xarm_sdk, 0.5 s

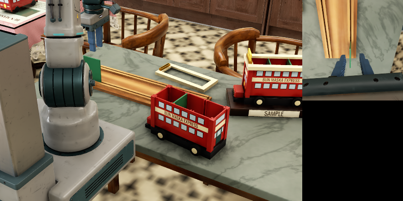R 442 201 165, 0 0 -100, -100 -9 0, 32. Base. Camera -647 -651 774, 74 43 -52, 51 -86 1
arm.set_servo_cartesian([441.6, 200.7, 165.2, 179.8, -0.1, -85.1])
arm.set_gripper_position(249)
base.move(0.0, 0.0, 0.0)

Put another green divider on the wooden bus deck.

arm.set_servo_cartesian([450.0, 230.1, 136.8, 179.8, -0.1, -90.2])
